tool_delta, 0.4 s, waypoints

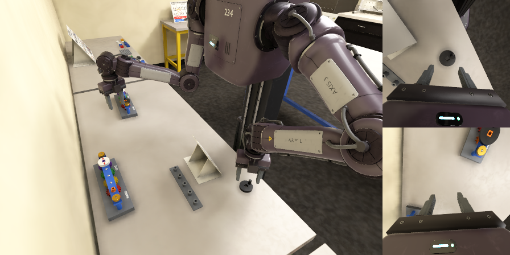R -356 528 889, 1 100 -1, 65 0 76, 55. L 214 630 526, 0 100 0, 98 0 -18, 62. Base. Camera 699, 0 60 80, 100 0 0

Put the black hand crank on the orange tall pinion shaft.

R500500500 L510502514500500505505 B500500500
